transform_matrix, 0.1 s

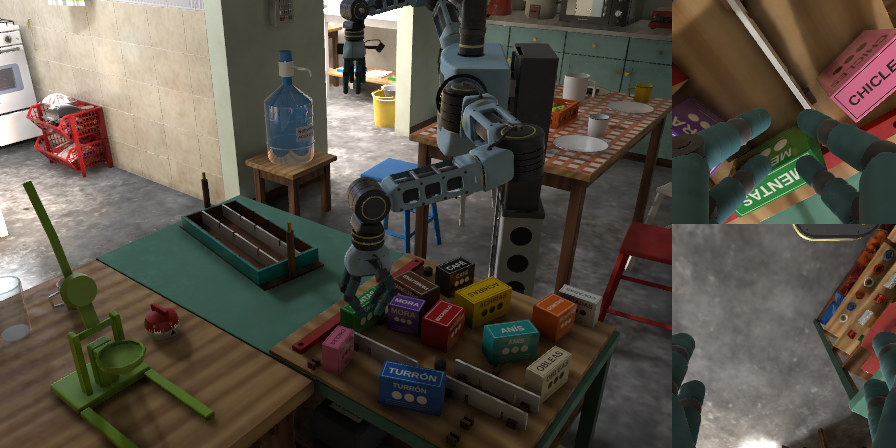R 385 -260 305, 0 0 -100, 0 100 0, 112, tips 19 -66 131, 19 66 131, -19 66 131, -19 -66 131. L 238 638 106, 0 0 -100, 92 40 0, 16, tips 18 16 131, 19 -16 131, -19 -17 131, -19 16 131. Base. Camera 122 1623 779, 16 -88 -45, -99 -16 -2
right matrix: -1.000 0.000 -0.002 0.385 0.000 1.000 0.000 -0.260 0.002 0.000 -1.000 0.305; gripper: 0.112; thumb: 0.019 -0.066 0.131; index: 0.019 0.066 0.131; middle: -0.019 0.066 0.131; ring: -0.019 -0.066 0.131
left matrix: -0.402 0.916 0.004 0.238 0.916 0.402 -0.004 0.638 -0.005 0.002 -1.000 0.106; gripper: 0.016; thumb: 0.018 0.016 0.131; index: 0.019 -0.016 0.131; middle: -0.019 -0.017 0.131; ring: -0.019 0.016 0.131
base: 0.000 0.000 0.000

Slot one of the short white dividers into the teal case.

right matrix: -1.000 0.000 -0.004 0.385 0.000 1.000 0.001 -0.260 0.004 0.001 -1.000 0.305
left matrix: -0.082 0.997 -0.002 0.233 0.997 0.082 0.002 0.644 0.003 -0.002 -1.000 0.106; thumb: 0.018 0.017 0.132; index: 0.019 -0.016 0.132; ring: -0.019 0.017 0.131
